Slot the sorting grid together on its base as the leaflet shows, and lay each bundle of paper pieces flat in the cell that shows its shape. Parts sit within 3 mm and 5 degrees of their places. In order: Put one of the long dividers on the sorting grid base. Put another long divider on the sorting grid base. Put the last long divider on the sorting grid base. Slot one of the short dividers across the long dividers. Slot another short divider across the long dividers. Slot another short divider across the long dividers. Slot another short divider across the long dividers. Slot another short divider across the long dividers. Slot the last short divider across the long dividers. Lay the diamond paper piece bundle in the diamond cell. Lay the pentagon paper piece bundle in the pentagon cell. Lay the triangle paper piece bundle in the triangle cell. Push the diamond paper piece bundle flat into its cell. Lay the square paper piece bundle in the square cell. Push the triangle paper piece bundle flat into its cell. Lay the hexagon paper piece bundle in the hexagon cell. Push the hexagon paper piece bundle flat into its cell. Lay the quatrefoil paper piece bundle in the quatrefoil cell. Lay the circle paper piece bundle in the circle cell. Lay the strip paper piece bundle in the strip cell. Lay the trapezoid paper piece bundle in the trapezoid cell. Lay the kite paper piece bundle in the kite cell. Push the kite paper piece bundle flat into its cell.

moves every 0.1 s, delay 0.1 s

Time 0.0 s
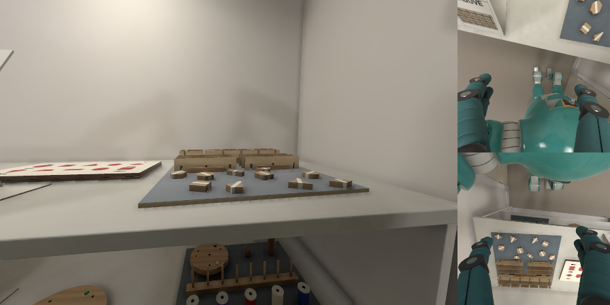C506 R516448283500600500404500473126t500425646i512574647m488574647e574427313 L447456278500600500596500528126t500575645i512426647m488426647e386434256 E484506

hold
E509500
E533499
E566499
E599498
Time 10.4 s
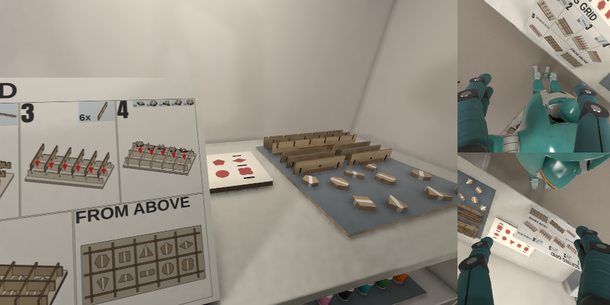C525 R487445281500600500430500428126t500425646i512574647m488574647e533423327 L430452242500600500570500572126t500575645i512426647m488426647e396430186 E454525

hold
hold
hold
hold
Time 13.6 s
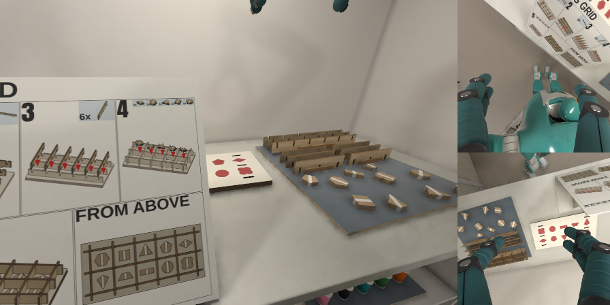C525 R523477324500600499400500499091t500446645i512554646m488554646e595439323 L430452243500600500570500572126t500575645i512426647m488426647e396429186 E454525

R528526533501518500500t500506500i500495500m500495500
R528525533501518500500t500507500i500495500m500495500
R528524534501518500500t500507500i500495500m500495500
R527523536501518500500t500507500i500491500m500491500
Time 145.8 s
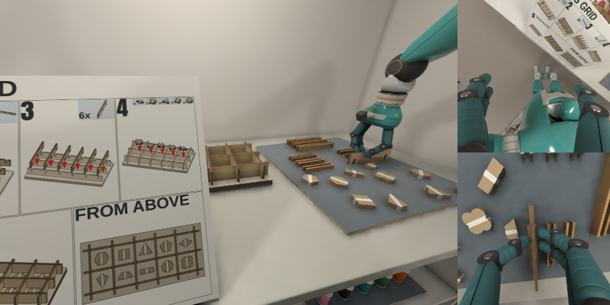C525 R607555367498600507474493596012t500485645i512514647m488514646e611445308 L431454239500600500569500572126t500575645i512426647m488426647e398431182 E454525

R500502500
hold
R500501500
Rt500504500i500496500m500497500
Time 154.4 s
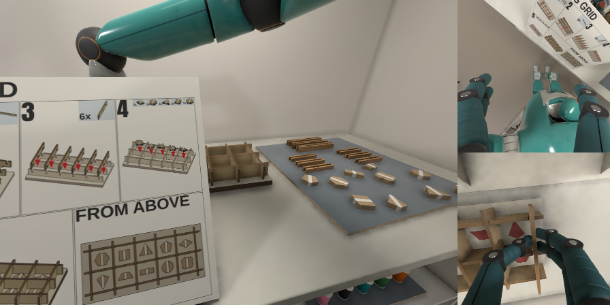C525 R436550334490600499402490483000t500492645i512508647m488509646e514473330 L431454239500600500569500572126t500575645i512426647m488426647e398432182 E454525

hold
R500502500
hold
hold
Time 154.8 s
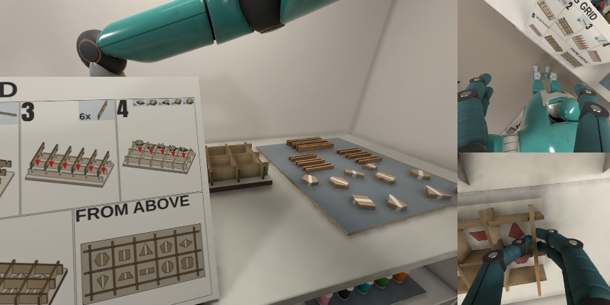C525 R436550334491600499402491483000t500492645i512508647m488509646e514473330 L431454239500600500569500572126t500575645i512426647m488426647e398432182 E454525

hold
R500501500
R501502500
R501504500
R500505501
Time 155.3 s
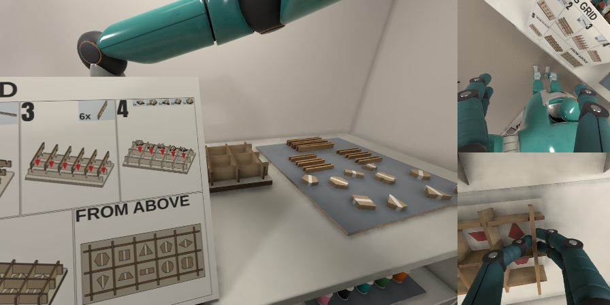C525 R437551334491600499402491483000t500492645i512508647m488509646e514474330 L431454239500600500569500572126t500575645i512426647m488426647e398432182 E454525

R500505500
R500505500
R500504500
R500504500
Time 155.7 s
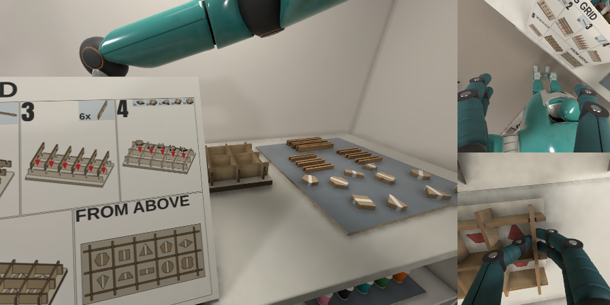C525 R437553334491600499402491483000t500492645i512508647m488509646e514475330 L431454239500600500569500572126t500575645i512426647m488426647e398431182 E454525

R500503500
R500503500
R500503500
hold
hold
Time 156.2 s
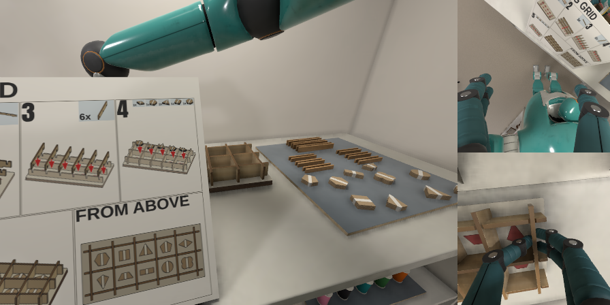C525 R435552338490600499402490484000t500492645i512508647m488509646e513473333 L430452243500600500570500572126t500575645i512426647m488426647e396429186 E454525

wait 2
Rt500520489i500479489m500481490
R501501500t500516492i500484492m500486493
Rt500505498i500494498m500495498
Rt500499500i500501500m500501500
Rt500498500i500502500m500502500
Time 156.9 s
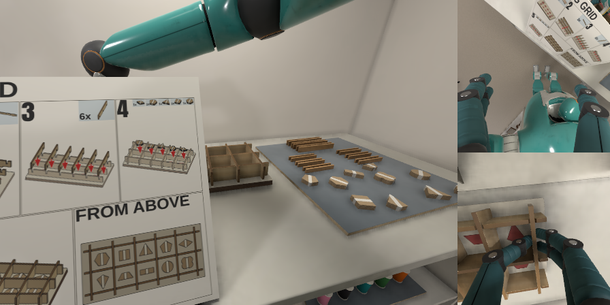C525 R436554334490600499402490483000t500491645i512508647m488509646e514475330 L431454239500600500569500572126t500575645i512426647m488426647e398432182 E454525

Rt500497500i500503500m500503500
R500501500t500496500i500504500m500504500
Rt500495500i500506499m500505500
Ri500504499m500503500
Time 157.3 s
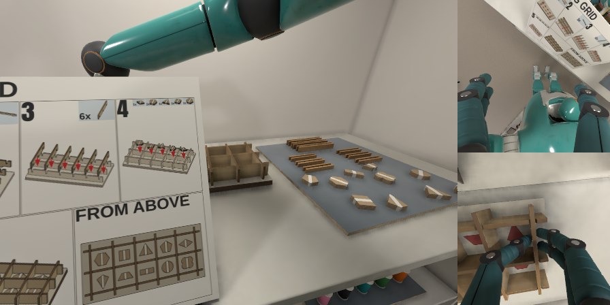C525 R437554334491600499402491483008t500488645i512512647m488513646e514476330 L431454239500600500569500572126t500575645i512426647m488426647e398431182 E454525

Ri500502500
Rt500499500
Rt500499500
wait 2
R500494500
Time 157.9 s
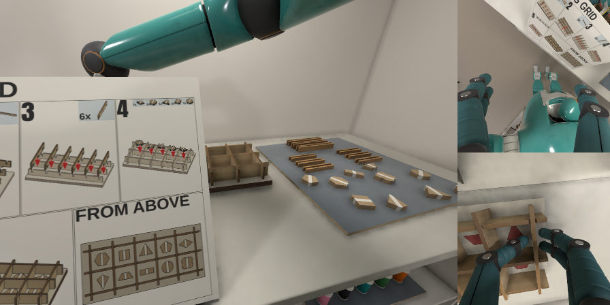C525 R437554334491600499402490483015t500484645i512515647m488516646e514476330 L431454239500600500569500572126t500575645i512426647m488426647e398431182 E454525

R500486500
R500479500
R502477501i500501500
R513479503499503499500e512484507
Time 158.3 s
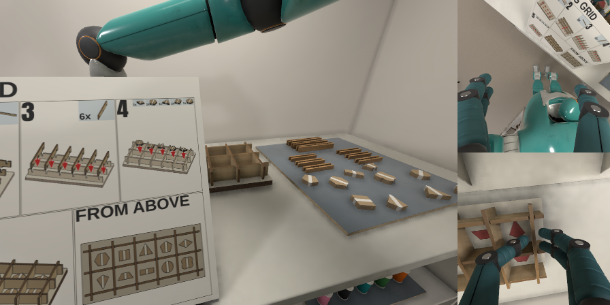C525 R437546334490600499402490483015t500483645i512515647m488516646e515471331 L431454239500600500569500572126t500575645i512426647m488426647e398431182 E454525

R526485508499507498500t500499500m500501501e523484511
R539492511500510498500i500501500e535487514
R548497513500512498500t500498500i500502500m500502500e543490514
R552499514500513498500e545491511
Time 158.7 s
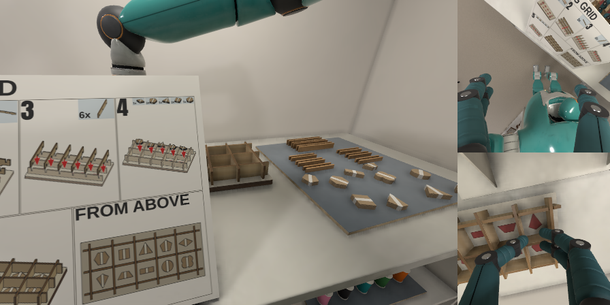C525 R450542338492600500400492494017t500483645i512517647m488517647e524466335 L431454239500600500569500572126t500575645i512426647m488426647e398431183 E454525

R551499514500513497500t500498500i500502500m500502500e543491508
R550499513499513497500e542491505
R551501512499513497500t500498500m500502500e543493503
R550499512499513498500i500501500e543491500
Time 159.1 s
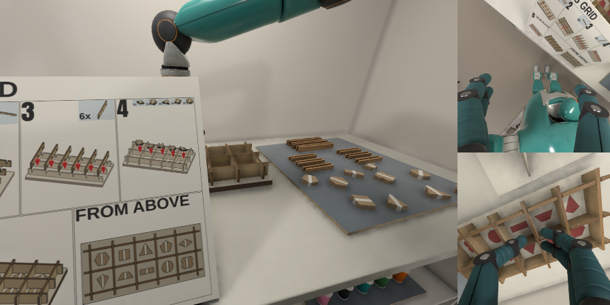C525 R472542344496600501401496514021t500481645i512518647m488518647e544463339 L431454239500600500569500572126t500575645i512426647m488426647e398432182 E454525

R550500510499513498500i500501500
R550500509499513498500t500499500i500501500m500501500
R551500507499512498500t500499500i500501500m500501500
R550500504499512498500i500501500
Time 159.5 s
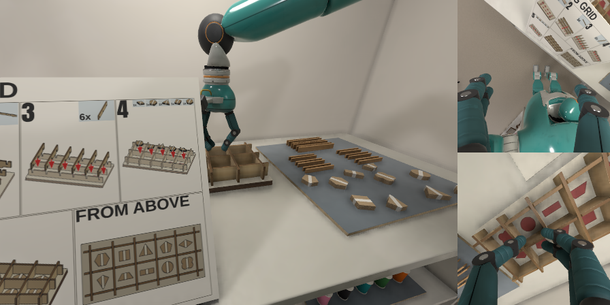C525 R493540352498600501406498534023t500479645i512519647m488520646e562457341 L430452243500600500570500572126t500575645i512426647m488426647e396429186 E454525

R550501502500512499500t500499500i500501500m500501500
R550501500500512499500
R553501499499512499500t500499500i500501500m500501500
R553501496499511500500
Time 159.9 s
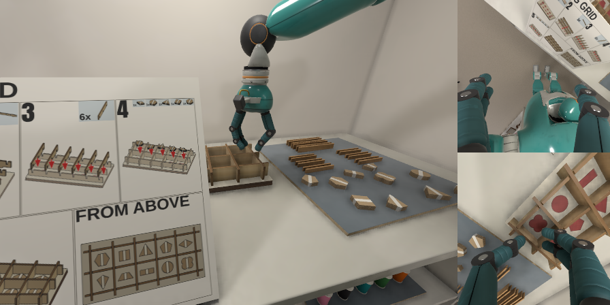C525 R518540352500600500415500553026t500478645i512520647m488521647e585452333 L430452243500600500570500572126t500575645i512426647m488426647e396429186 E454525

R554500493500511500500
R553500491500511499500
R552500490499511499500t500499500i500501500m500501500
R552500491499511500500
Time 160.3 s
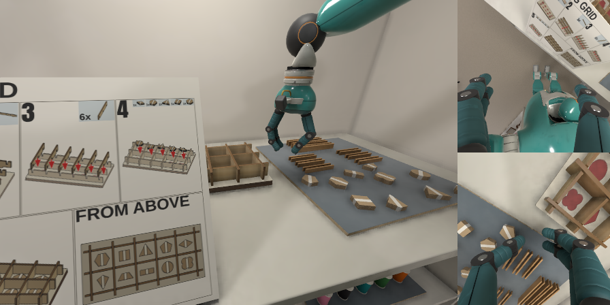C525 R539540349500600500423500564026t500478645i512521647m488521647e597447324 L430452243500600500570500572126t500575645i512426647m488426647e396429186 E454525

R552500493500511500500e528487466
R553500492500511500500e526488465
R552500491500511500500i500501500e522488465
R553500490500511500500e519487465
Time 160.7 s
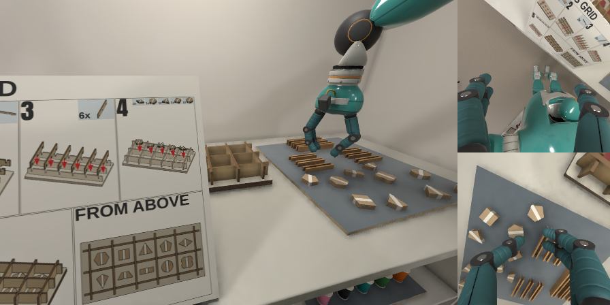C525 R563542342499600500435499576028t500477645i512522647m488522647e611442307 L431454239500600500569500572126t500575645i512426647m488426647e398432182 E454525

R553502489499510499500e514489467
R552500491500511499500e512490469
R551501492500511500500t500499500m500501500
R551501492500511500500
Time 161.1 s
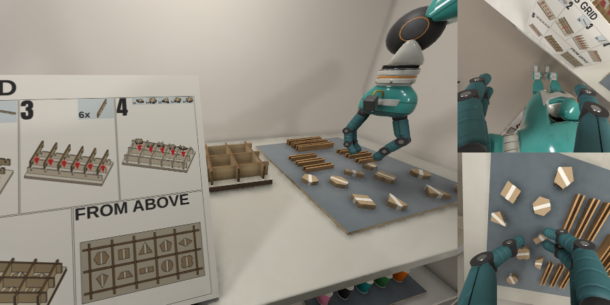C525 R585542338500600500448500586028t500477645i512523647m488522647e618437292 L431454239500600500569500572126t500575645i512426647m488426647e398431183 E454525

R551503490500511500500
R552502491500511500500e501491483
R552501492500511500500t500499500i500501500m500501500e495487492
R553500492500511499500e493486498
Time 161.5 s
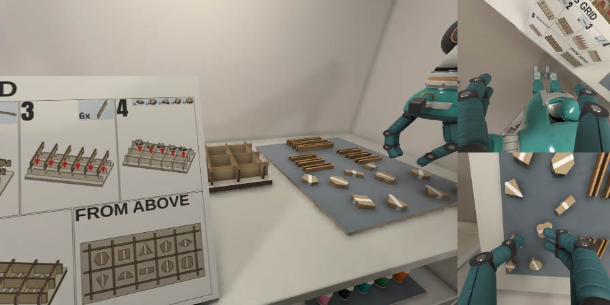C525 R608543334499600500463500593030t500476645i512523647m488523647e620434282 L431454239500600500569500572126t500575645i512426647m488426647e398431182 E454525

R553500492500511499500e494490501
R552500491500511500500e496495503
R549502491500510500500e501503501
R542509492500509499500
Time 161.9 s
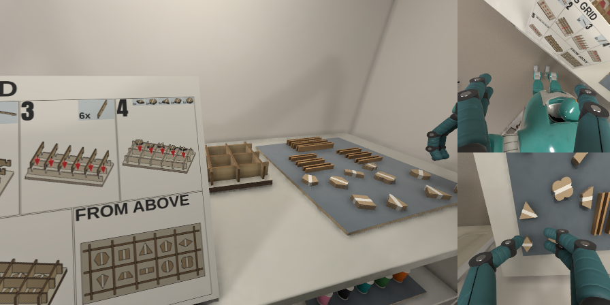C525 R631543331499600500479500598031t500475645i512523647m488524647e618429282 L431454239500600500569500572126t500575645i512426647m488426647e398431182 E454525

R531517494500507499500
R518523497
R507525499500501500500
R502521501
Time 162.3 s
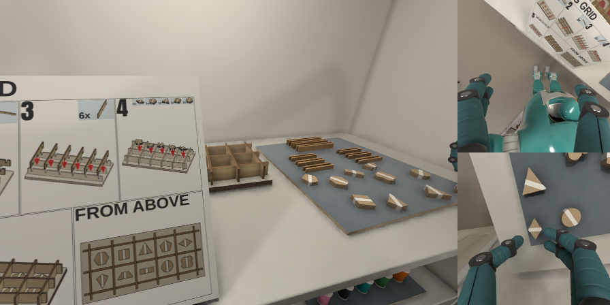C525 R643552329500600500487500599031t500475645i512523647m488524647e621437285 L431454239500600500569500572126t500575645i512426647m488426647e398431182 E454525

R500514501
R499507501
hold
hold
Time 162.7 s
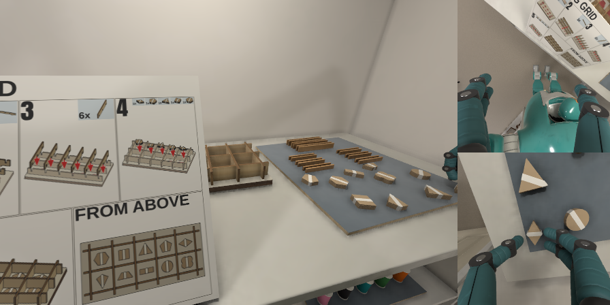C525 R643556329500600500487500599031t500475645i512523647m488524647e621440287 L431454239500600500569500572126t500575645i512426647m488426647e398431182 E454525

hold
R500505499
R500509498
R500510499
R500508499
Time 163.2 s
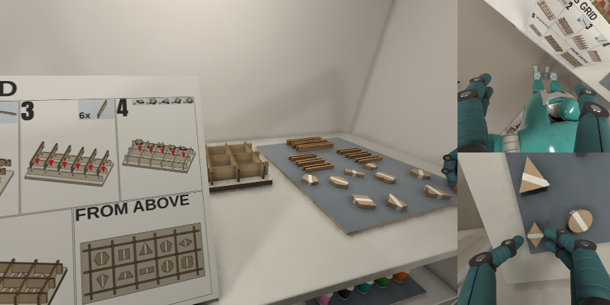C525 R643558329500600500487500599031t500475645i512523647m488524647e622441288 L431454239500600500569500572126t500575645i512426647m488426647e398431183 E454525

R499506500
R500505499
R500503500
hold
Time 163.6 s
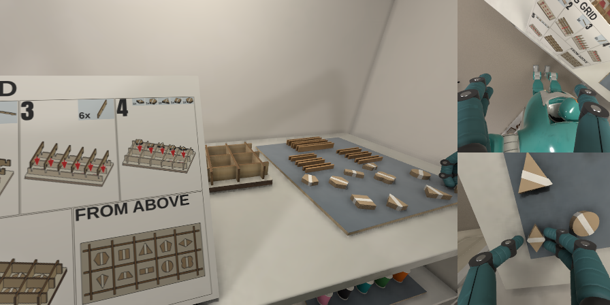C525 R642561328500600500487500599031t500475645i512523647m488524647e622442289 L431454239500600500569500572126t500575645i512426647m488426647e398431182 E454525

hold
Rt500505500i500494500m500495500
hold
Rt500505500i500494500m500495500
Rt500505500i500494500m500495500
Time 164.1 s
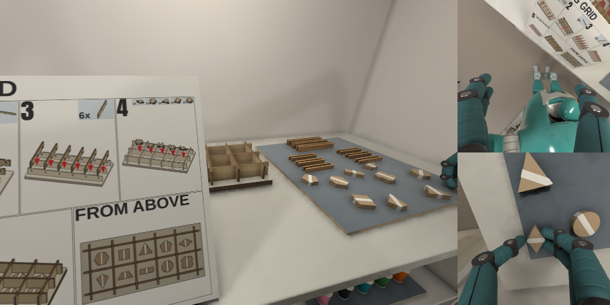C525 R642561328500600500487500599023t500479645i512519647m488520647e622443289 L431454239500600500569500572126t500575645i512426647m488426647e398431182 E454525

Rt500505500i500494500m500495500
Rt500501500i500498500m500499500
Rt500504498i500497498m500497498
Rt500507497i500494497m500495498
hold
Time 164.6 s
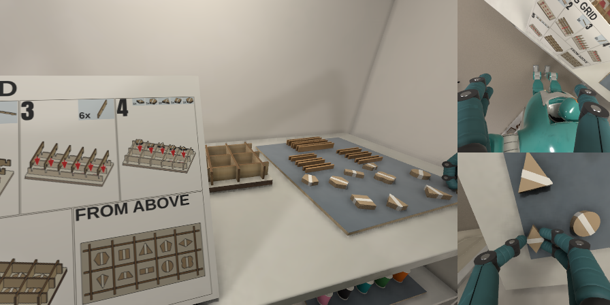C525 R643561328500600500487500599019t500481646i512516647m488518647e622443289 L431454239500600500569500572126t500575645i512426647m488426647e398431183 E454525

Rm500495498
Rt500506498i500496499m500495499
Rt500505499m500496499
hold
R500497500
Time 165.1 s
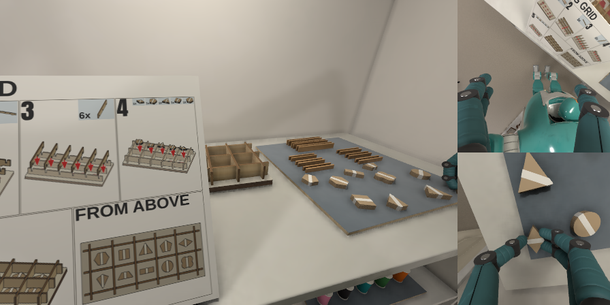C525 R642561328500600500487500599018t500481646i512516647m488517647e622443289 L431454239500600500569500572126t500575645i512426647m488426647e398431183 E454525

R500490500t500505498i500496499
R500483499
R500477499
R497473501
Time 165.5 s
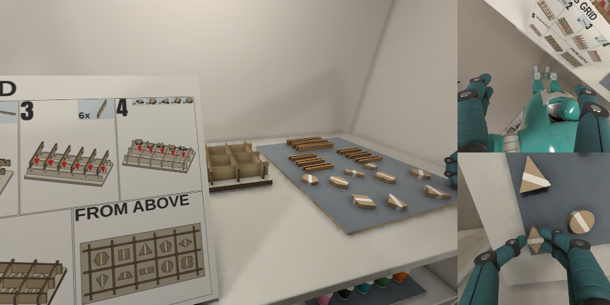C525 R642556328500600500487500599018t500481645i512516647m488518647e621438285 L431454239500600500569500572126t500575645i512426647m488426647e398431182 E454525

R492471504
R481476507
R467484509t500506498
R457492511i500495498m500495498
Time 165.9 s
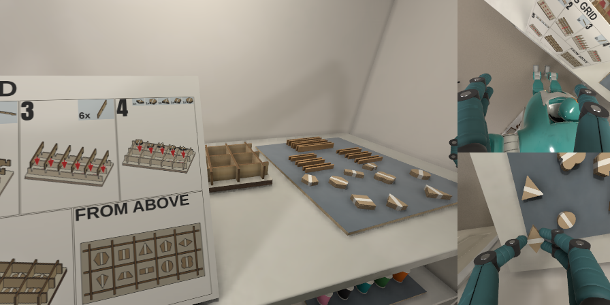C525 R638546330500600500487500599018t500481645i512516647m488518647e619432282 L431454239500600500569500572126t500575645i512426647m488426647e398431183 E454525

R452497513
R450499514
R450499514i500496499
R451499514t500505498i500497499m500496499
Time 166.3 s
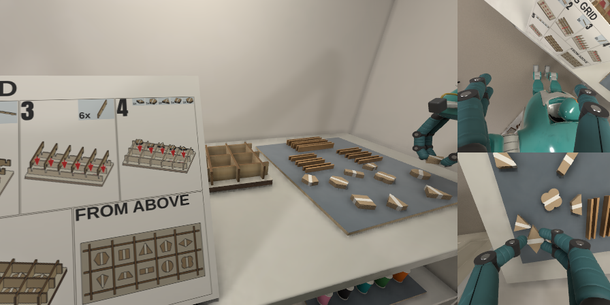C525 R616543336500600500487500599018t500481645i512516646m488517646e613427289 L431454239500600500569500572126t500575645i512426647m488426647e398431183 E454525

R450499514
R451500514
R450501515
R451500514
